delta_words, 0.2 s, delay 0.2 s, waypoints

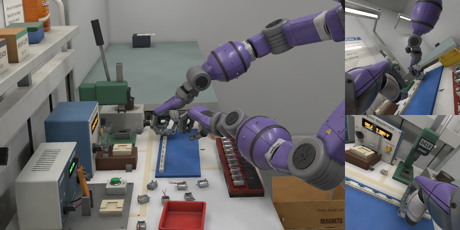R -41 554 1632, -5 99 -13, -99 -3 13, 0, tips 17 39 107, 19 52 108, 7 43 74, -10 40 66. L 40 486 1458, -45 73 51, 44 68 -59, 10, tips 15 -34 124, 21 -59 126, 4 -59 125, -12 -60 122. Base. Camera 570, -1 28 96, 100 3 0

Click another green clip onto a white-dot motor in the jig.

R right 1 down 1t501502498i501496498m500500497r500500497 L right 0 tipaway 0 open 1t500500500i500500500m500500500 B500500500
